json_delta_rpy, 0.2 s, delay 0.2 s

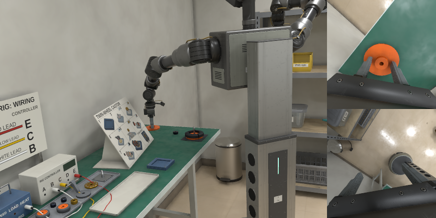R 424 -447 443, 0 0 -100, -99 -16 0, 110. L 630 376 23, 0 0 -100, -97 23 0, 52. Base. Camera -1406 919 631, 93 -29 -23, -31 -95 -8

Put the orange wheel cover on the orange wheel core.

{"left": {"position": {"x": 0.0, "y": -0.1, "z": -0.4}, "grip": 0.11}}
